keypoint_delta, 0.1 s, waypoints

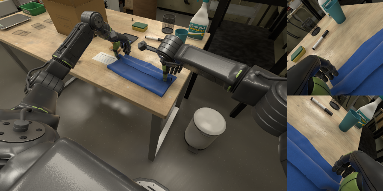R 108 426 466, -1 100 1, 42 0 91, 42, tips 15 18 125, 21 75 125, 4 76 126, -12 75 121, -28 78 109. L -107 423 615, 1 100 1, -71 2 -70, 42, tips 15 -18 124, 21 -76 125, 4 -75 125, -13 -76 121, -28 -78 109. Camera 1344, 0 78 63, 100 0 0

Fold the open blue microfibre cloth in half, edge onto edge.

R503451493499501495503501503t500500500i500500501m500500500r499499500l500500500 L508460492497499496504499503t500501501i500499500m500499500r500500500l500500500
